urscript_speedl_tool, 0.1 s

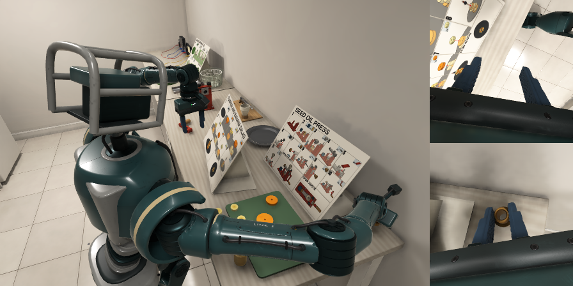R 507 713 590, 51 74 43, 65 0 -76, 22. L -109 501 871, 0 100 0, -88 0 -47, 62. Base. Camera 785, -3 55 83, 100 5 0

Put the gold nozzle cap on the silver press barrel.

speedl(in_tool([0.015, 0.013, -0.158, 0.00, 0.00, 0.00]), a=5) # right
rq_move(221) # right
speedl(in_tool([0.112, 0.039, 0.053, -0.01, -0.02, -0.62]), a=5) # left
rq_move(112) # left
set_base([0.000, 0.000, 0.00])
